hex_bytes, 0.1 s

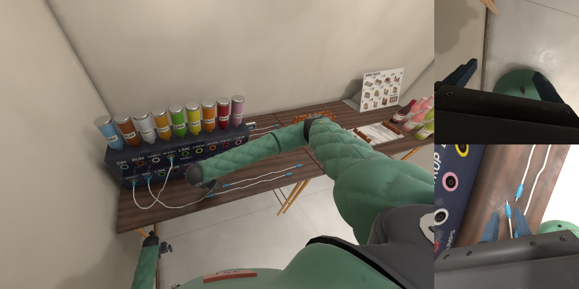R -13 746 446, 34 87 37, 74 -1 -67, 30. L -339 1188 217, 0 100 0, 96 0 28, 110. Base. Camera 1617, 0 72 69, 100 0 0

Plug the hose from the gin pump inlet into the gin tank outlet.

7E780483A7F07FE811B77800800800800800800000800800800
